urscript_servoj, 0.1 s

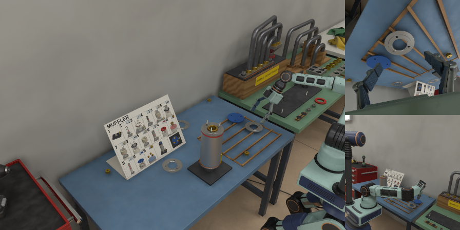R joints 82 80 87 100 -59 64 -49, 527 -153 97, 25 43 -87, -87 50 0, 120. Torso joints 278. Base. Camera -238 1251 1144, 60 -56 -57, -68 -73 0
servoj([1.4278, 1.3991, 1.5191, 1.7462, -1.0332, 1.1216, -0.8466])
rq_move(33)
set_torso([0.278])
set_base([0.000, 0.000, 0.0000])

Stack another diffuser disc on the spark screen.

servoj([1.4160, 1.4141, 1.4939, 1.7444, -1.0499, 1.0990, -0.8478])
set_base([0.000, 0.000, 0.0001])
